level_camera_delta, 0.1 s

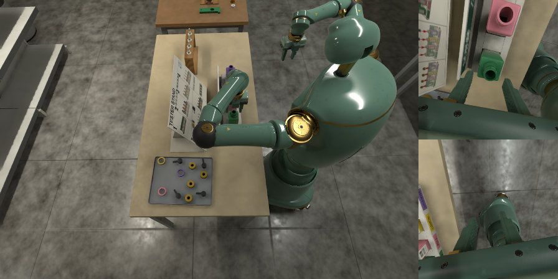R 387 870 923, 0 100 0, 98 0 18, 40. L 89 902 617, -1 100 0, 100 1 1, 54. Base. Camera 1071, -3 89 45, 100 3 0

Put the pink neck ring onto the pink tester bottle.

R500500500500500500500 L475480477500500500500 B500500500
